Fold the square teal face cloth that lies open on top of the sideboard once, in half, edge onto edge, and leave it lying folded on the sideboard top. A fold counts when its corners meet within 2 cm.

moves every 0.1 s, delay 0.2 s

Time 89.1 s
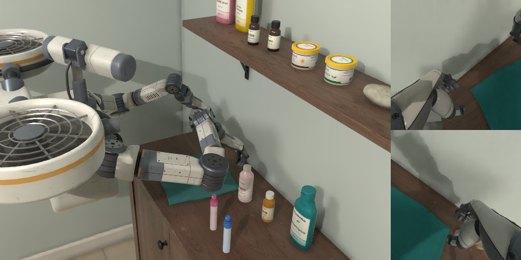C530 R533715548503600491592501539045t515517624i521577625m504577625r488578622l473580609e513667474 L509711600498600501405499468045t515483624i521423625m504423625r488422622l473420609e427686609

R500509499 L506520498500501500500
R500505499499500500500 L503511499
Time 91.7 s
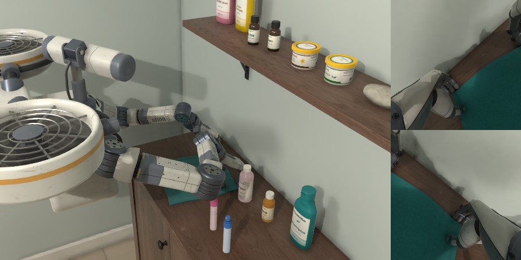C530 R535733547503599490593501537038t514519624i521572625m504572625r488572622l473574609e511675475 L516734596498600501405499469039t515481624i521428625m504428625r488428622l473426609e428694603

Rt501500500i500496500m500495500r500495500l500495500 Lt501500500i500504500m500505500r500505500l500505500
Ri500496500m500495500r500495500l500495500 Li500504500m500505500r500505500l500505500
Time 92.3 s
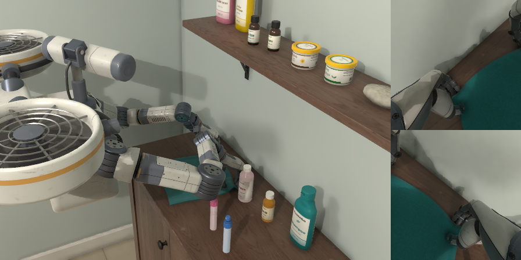C530 R535733547503599489593501537030t514519624i521565625m504562626r488562622l472565609e511675475 L516734596499600501405499469030t515481624i521435625m504438626r488437622l472435609e428694603

Ri500495500m500494500r500494500l500495500 Li500505500m500506500r500505500l500505500
Ri500495500m500494500r500494500l500495500 Li500505500m500506500r500505500l500505500
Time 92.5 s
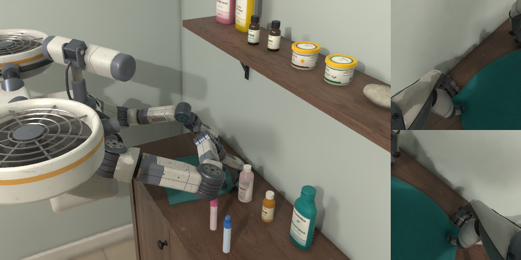C530 R535733547503599489593501537027t514519624i521562625m504559626r488559622l472561609e511675475 L516734596499600501405499469027t515481624i521438625m504441626r488441622l472439609e428694603

Ri500495500m500494499r500494500l500495500 Li500505500m500506500r500506500l500505500
Ri500495500m500494499r500494500l500495500 Li500505500m500506499r500506500l500505500
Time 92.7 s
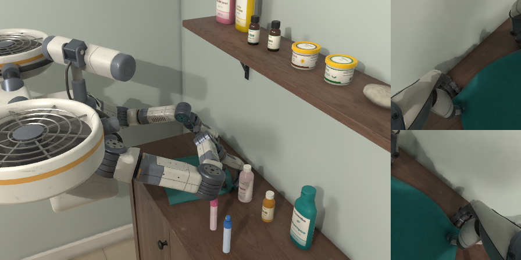C530 R535733547503599490593501537022t514519624i521559625m504554626r488554622l472557609e511675475 L516734596499600501405499469023t515481624i521441625m504446626r488444622l472443609e428694603

Ri500495500m500495500r500495499l500495500 L500503500i500505500m500506499r500506500l500505500
Ri500494500m500496500l500495500 Li500505500r500505500l501505500
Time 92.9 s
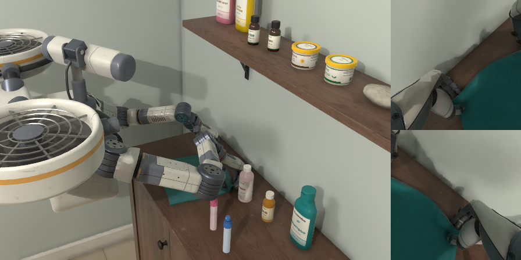C530 R535733547503599490593501537020t515519624i521557626m504551625r487551622l472555609e511675475 L516734596499600501405499469020t515481624i521443625m504448626r487447622l472445609e428694603

Ri500494499 Li500506499
Ri500493498 Li500506499
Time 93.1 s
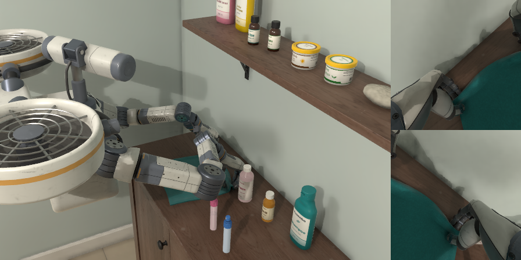C530 R535733547503599490593501537017t515519624i521554626m504548625r487548622l472552609e511675475 L516734596499600501405499469017t515481624i521446626m504452625r487451622l472448609e428694603

R500502500t502522496i499491496m500496498 Lt501486498i500504498m500501499l500501500
Rt503537489i498485493m501492496 Lt502470493i499511495m501506497
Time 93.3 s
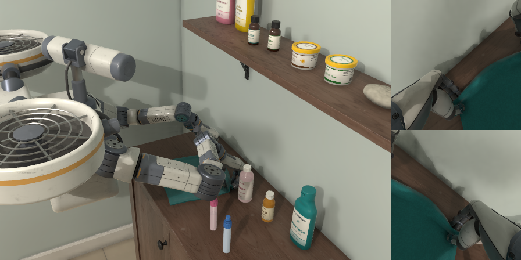C530 R535733547503599490593501537014t515519624i521550625m504547625r487547621l472550609e511675475 L516734596499600501405499469014t515481624i521450625m504453625r487453622l473450609e428694603

Rt505545481i498482490m501489494 Lt504457484i498517491m501510495
Ri497481490 Lt505461482i497519490m501510494
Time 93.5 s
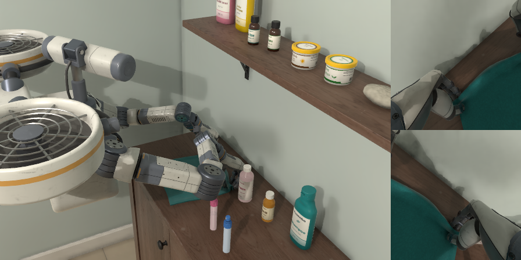C530 R535733547503599489593501537003t515527623i521546624m504545624r487547621l472549609e511675475 L516734596498600501405499469007t515476624i521454624m504454624r487453622l473451609e428694603

Rt505539482m500490494 Lt505462482
Ri497479489 Lt505461481i497521489m501510494
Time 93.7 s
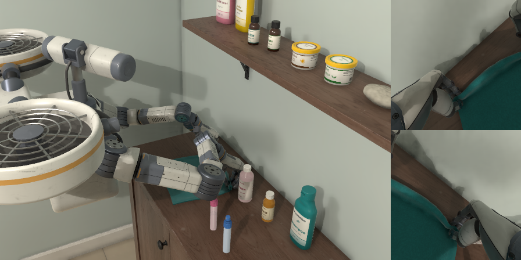C530 R535733547503599489593501537001t515530623i521546624m505545625r487547621l472549609e511675475 L516734596499600501405499469001t515470623i521453624m505455624r487453622l472451609e428694603

R500499499t505540481 L499499500t505460481
R499490498501500501500t505541480 L498490500500501501500
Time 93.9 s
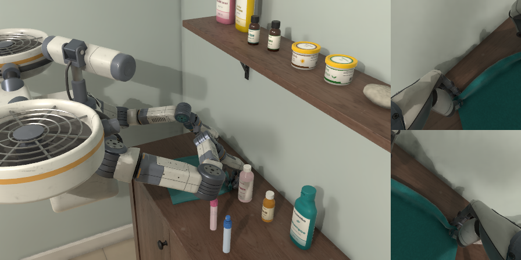C530 R535733547503599489593501537000t515531623i521547624m505545625r487547621l472549609e511675475 L516734596499600501405499469000t515470623i521453624m504455624r487453622l472451609e428694603

R497480497501500502500t505540481 L495480499t505459480i497521488
R491470496502500503500t504533486i498483491m501492495 L490471498500500502500
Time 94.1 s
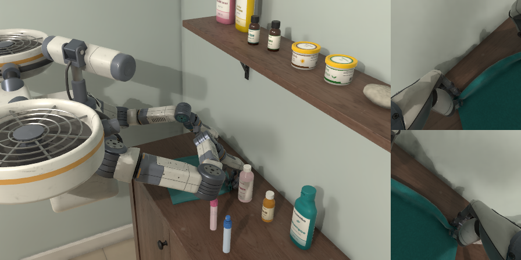C530 R535733547503599489593501537000t515531624i521546624m504545625r487547621l472549609e511674474 L515733596498600501405499469000t515469623i521454624m504454625r487453622l472451609e428694603

R485467494502500504500t503526491i498487494m501494497 L485469495499500503500
R480469492502500504500t502521493i499489495m501495497 L481470492499500503500
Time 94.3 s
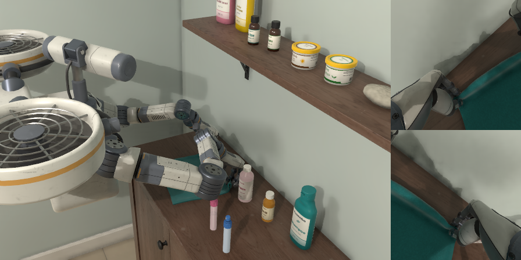C530 R533725546500600491593503537000t515531624i521547624m504546625r487547621l472549609e512671473 L513726596497600501405497470000t515469624i521453625m504454625r487453622l472451609e428692605

R474474491501500504500t503526491i498487494m501494497 L475474490499500503500
R470480490501501504500t503530489i497485493m500493496 L470479488499500503500
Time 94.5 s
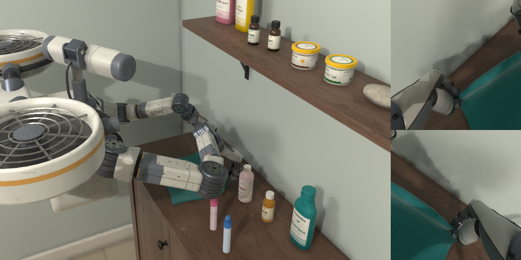C530 R530720545498600493593504537001t515531624i521547625m504546625r487547621l472549609e513669470 L510721594495600500405496470000t515468624i521453625m504454625r487453622l472451609e427690606

R469485490502500504500t504534485i496484492m501492495 L467485489499500503500
R472491490502500504500t505538482i495482490m502491494 L471491490499500503500
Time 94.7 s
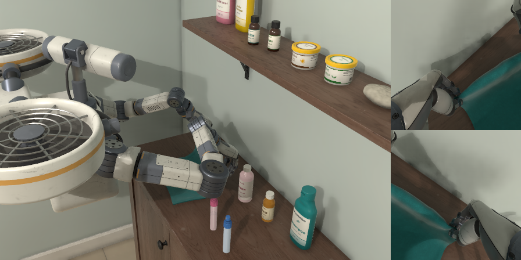C530 R524714543496600494593506537000t515530624i523546624m504546625r487547621l472549609e513667469 L504715592494600500405494470000t515468624i521453625m504454625r487453622l472451609e425689608

R478495492501500503500t506541479i496479488m502490493 L477495492499500503500
R488499496500500502500t506540480m502490494 L488499496
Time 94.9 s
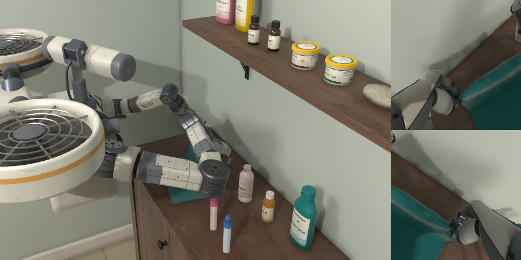C530 R517712540493600496592508537000t514531624i521547624m504546625r487547621l472549609e513667467 L497713590492600499405492470000t515468624i521453625m504454625r487453622l472451609e421689609

Rt504532486i497482491m502492496
R500500500t503525491i497487494m502494497
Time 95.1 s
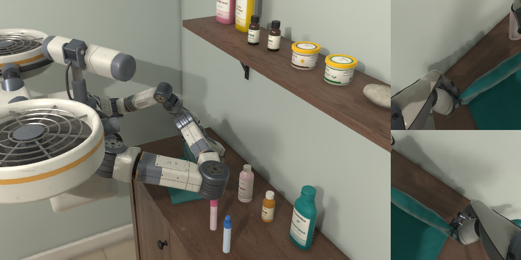C530 R513711539491600496592509537000t514532624i522547625m503546625r487547621l472549609e513667466 L493712588491600499405491470000t515468624i521453625m504454625r487453622l472451609e420688610

R500500500t502519493i498489495m501495497 L500500500
hold
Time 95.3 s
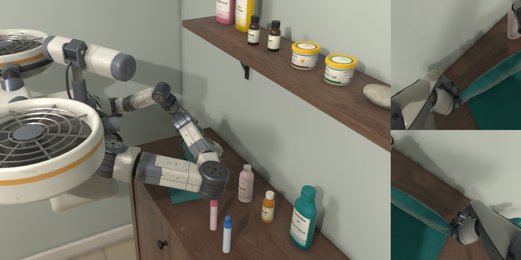C530 R513711539491600496592510537000t514532624i522547625m504547625r487547621l472549609e513667466 L493712588490600499405490470000t515468624i521453625m504454625r487453622l472451609e420688610

hold
hold
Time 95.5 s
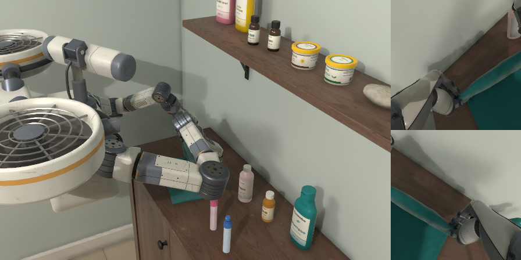C530 R513711539491600496592510537001t515531624i523547625m505547625r487547621l472549609e513667466 L493712588490599498405490470000t515468624i521453625m504454625r487453622l472451609e420688610

hold
Rt503520494
R495502498500500501500 L495501498499500501500
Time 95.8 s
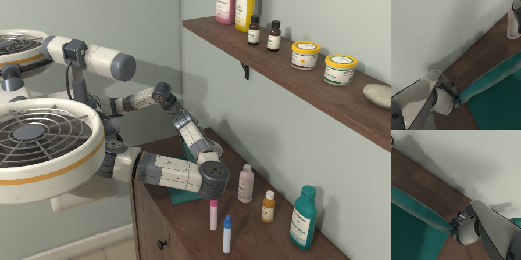C530 R513711539491600496592510537001t514531624i522548625m504547625r487547621l472549609e513667466 L493712588490599498405490470000t515468624i521453625m504454625r487453622l472451609e420688610

R484505494499500502500 L484504494499500502500
R476511490499500503500 L475511492499500502500
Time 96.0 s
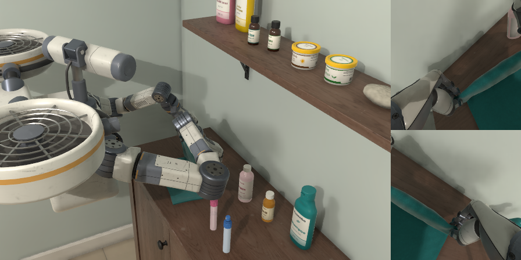C530 R512711539490599496592510537001t514532624i522548625m504547625r487547621l472549609e513667466 L492712588489599498405489470000t515468624i521453625m504454625r487453622l472451609e419688610

R473520490499500503500 L473519491499500503500
R477527491499500503500 L477525492499500503500
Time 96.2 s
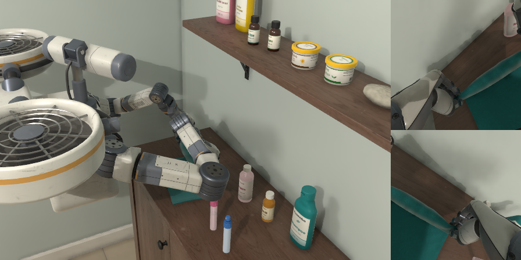C530 R506713536488599496592512537001t514532624i522548625m504547625r487547621l472549609e513668466 L486714586488599497405488470000t515468624i521453625m504454625r487453622l472451609e415689610

R485529494498500503500 L484528494499500503500
R492527497499500503500 L490527496499500503500
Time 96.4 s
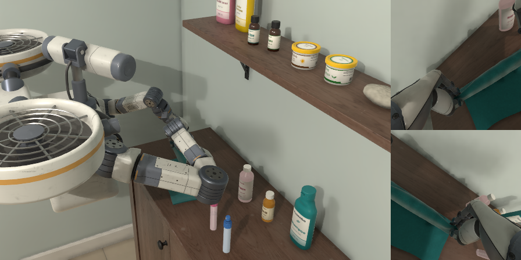C530 R501719534486599495592515537001t514532624i522548625m504547625r487547621l472549609e512672465 L481719584486599497406485470000t515468624i521453625m504454625r487453622l472451609e410690610

R496522499499500502500 L495522498499500503500
R498514499 L498514500
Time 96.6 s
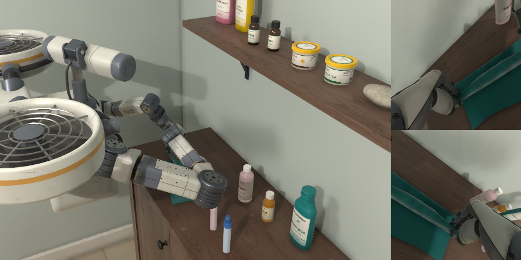C530 R499726533484598494591518537001t514532624i522548625m504547625r487547621l472549609e511675465 L478727583483598496406483470000t515468624i521453625m504454625r487453622l472451609e407691610

L499507500
R500501500
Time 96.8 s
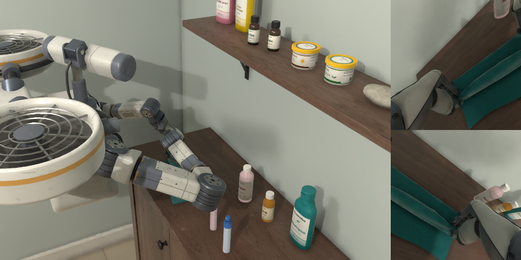C530 R498728533483598493591518537001t514532624i522548625m504547625r487547621l472549609e510676465 L478729583482598495406482470000t515468624i521453625m504454625r487453622l472451609e406692609

hold
hold
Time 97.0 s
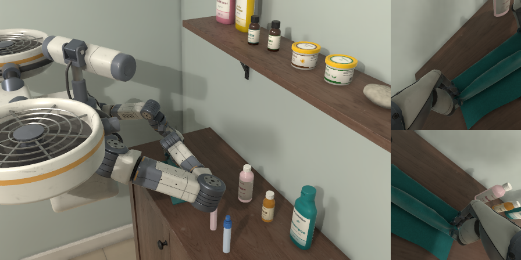C530 R498729533483598493591518537001t514532624i522548625m504547625r487547621l472549609e510676465 L478729583482598496406482470000t515468624i521453625m504454625r487453622l472451609e405692609

Rt502518494i498491496m501497498r500502501l500502500 Lt504463483i497519490m501508495r500498500l499498500
Rt501506498i499505501m500509501r499512502l498508501 Lt502480493i499501498m500494499r500492500l498491501
Rt501491500i500519502m500521501r499523502l499524501 Lt500504500i500480501m499477501r499476501l498479501
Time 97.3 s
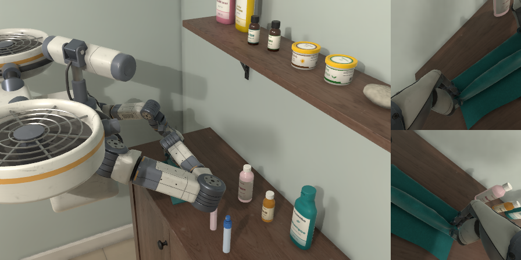C530 R498729533483598493591518537001t514532624i522548625m504547625r487547621l472550609e510676465 L478729583482598496406482470000t515468624i521453625m505454625r487453622l472451609e405692609

Rt501485500i500527500m500524500r499525501l500526500 Lt499516501i500474501m498473501r499473500l500477500
Rt500483501i500524499r501515499 Lt500521501i500479499m499478500r500480500l502481499
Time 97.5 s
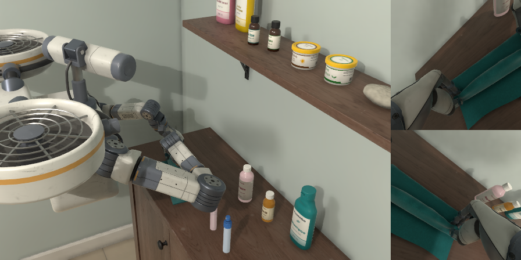C530 R498729533483598493591518537008t515532624i521555626m504556626r487559623l470559610e510676465 L478729583482598496406482470004t515465623i521446625m505445625r487444622l470441610e405692609

Rt500491501i500513499m500512500r501509498l501509499 Lt500514501i500485500m500488500r501490499
Rt500497500i500504500m500506500l501504499 Lt500504500i500494500m500496500l501494499
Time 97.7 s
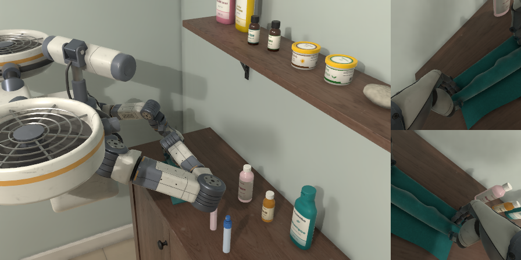C530 R498729533483598493591518537041t515518624i521576625m504572625r487574623l471577610e510676465 L478729583482598496406482470041t515482624i521427625m504425625r487425622l472425610e405692609

hold
Lt500499500
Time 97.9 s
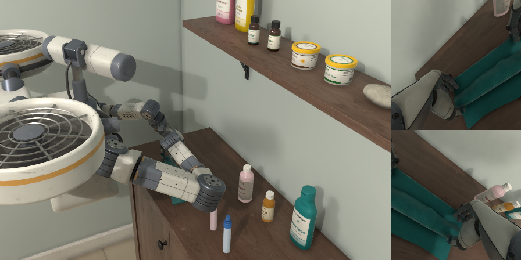C530 R498729533483598493591518537046t515517625i521577626m504576625r487576622l472579609e510676465 L478729583482598496406482470047t515484624i521423625m504423626r487423622l472422609e405692609

hold
R498500499500500501500 L498500499500500501500
R493500497499500503500e498504499 L492499498499500502500
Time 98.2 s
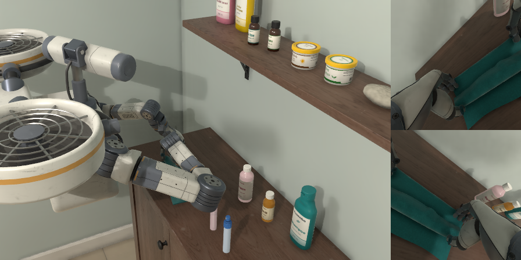C530 R498729533483598493591518537045t515517624i521577626m504577625r487577621l472580609e510676465 L478729583482598496406482470046t515484624i521423625m504423626r488422622l472421609e405692609

R487499495499500505500 L487498496498500504500
R482498494498500507500 L481498494498500507500
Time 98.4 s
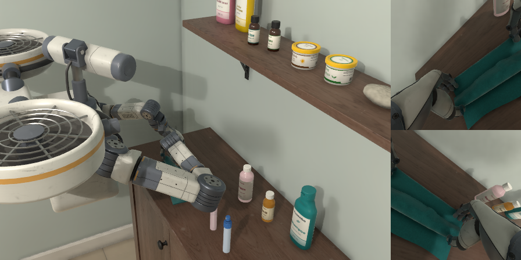C530 R498728533482598493591519537046t515517624i521577626m504577625r487577621l472580609e510677465 L477729582481598495406481470046t515484624i521423625m504423626r488422622l472421609e405692609

R479496493497500509500 L478497492497500509500
R478494493496500510500 L478494492496500510500
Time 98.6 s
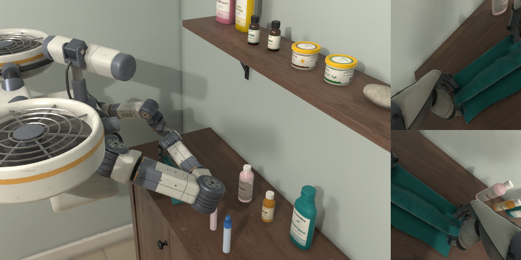C530 R494728532478597492590523536046t515517624i521577626m504577625r487577621l472580609e509677464 L473729581478597494407477471046t515484624i521423625m504423626r488422622l472421609e404691610

R481489494496500510500 L481489493496500510500
R487480497497500508500e507482506 L487479494497500509500e512488508
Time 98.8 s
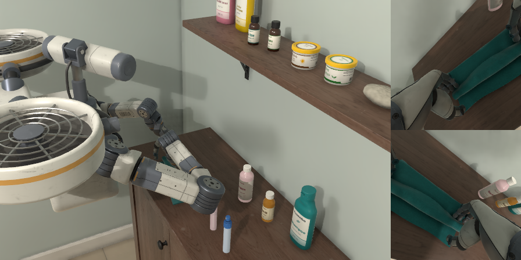C530 R489727530471595489588531536046t515517624i521577626m504577625r487577621l472580609e509678465 L468728579471595491409470471046t515484624i521423625m504423626r488422622l472421609e403690610

R496471500498500506500e511467506 L495469497498500507500e519478513
R504463502498500504500e510464504 L504462501499500505500e524471516
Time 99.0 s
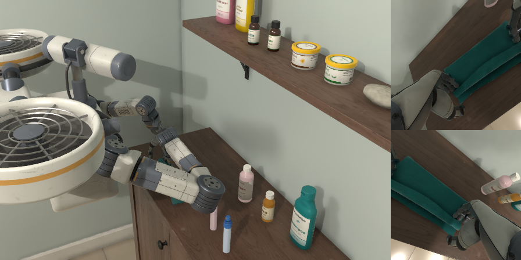C530 R484722529464592487586539535046t515517624i521577626m504577625r487577621l472580609e511674466 L463723577463592488412461472046t515484624i521423625m504423626r488422622l472421609e406688612

R513458504499500503500e508462501 L513458504e528468513
R522457507e505464500 L521458508499500501500e528466510
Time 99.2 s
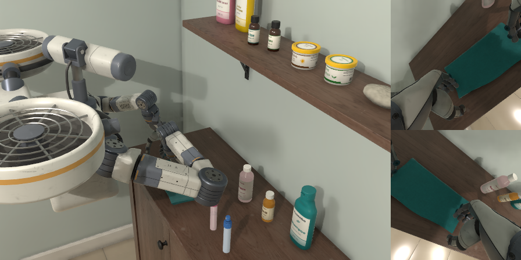C530 R484717529461591486584541534046t515517624i521577626m504577625r487577621l472580609e513667467 L463717577460591488413459473046t515484624i521423625m504423626r488422622l472421609e411682615

R526462508e503471500 L525464509e525469506
R524473508e501477500 L524474509e521476502
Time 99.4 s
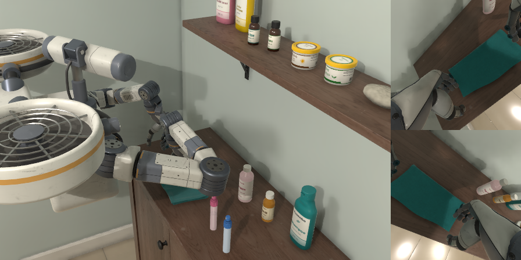C530 R488707530460590485584543534046t515517624i521577626m504577625r487577621l472580609e514658467 L466707579459591488414457473046t515484624i521423625m504423626r488422622l472421609e417674617

R518484506e500482499 L519485507e513485501
R509493503 L509494504e506493500
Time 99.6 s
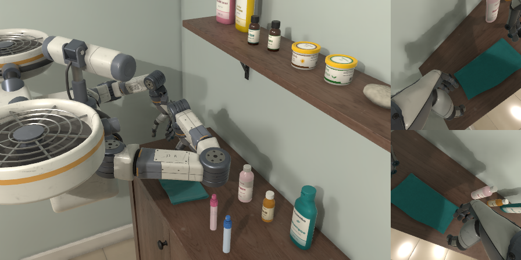C530 R493699532460590485584543534046t515517624i521577626m504577625r487577621l472580609e514653467 L472700581459590487414457473046t515484624i521423625m504423626r488422622l472421609e422669618

Le501498500
hold
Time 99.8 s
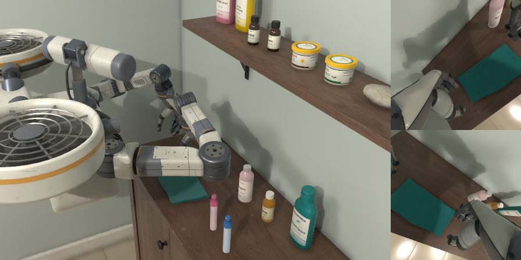C530 R497697533459590485584543534046t515517624i521577626m504577625r487577621l472580609e514651467 L475697582459590487414457473046t515484624i521423625m504423626r488422622l472421609e423667618

hold
hold
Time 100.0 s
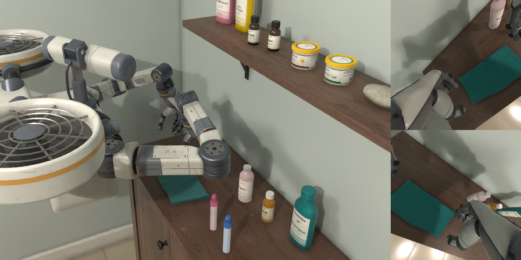C530 R497697533460590485584543534046t515517624i521577626m504577625r487577621l472580609e514651467 L475697582459590487414457473046t515484624i521423625m504423626r488422622l472421609e423667618

hold
hold
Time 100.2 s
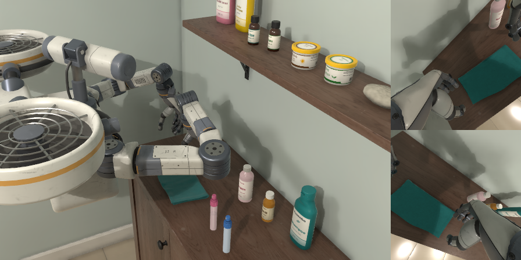C530 R497697533460590485584543534046t515517624i521577626m504577625r487577621l472580609e514651467 L475697582459590487414457473046t515484624i521423625m504423626r488422622l472421609e423667618

hold
hold
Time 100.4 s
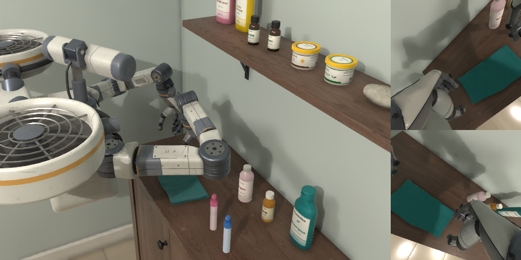C530 R497697533460590485584543534046t515517624i521577626m504577625r487577621l472580609e514651467 L475697582459590487414457473046t515484624i521423625m504423626r488422622l472421609e423667618

hold
hold
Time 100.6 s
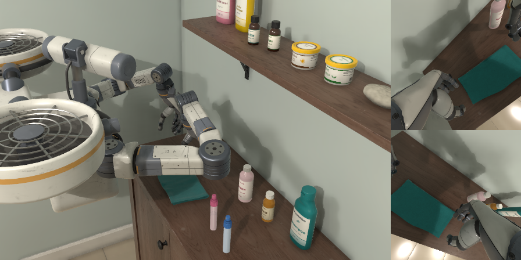C530 R497697533460590485584543534046t515517624i521577626m504577625r487577621l472580609e514651467 L475697582459590487414457473046t515484624i521423625m504423626r488422622l472421609e423667618

done
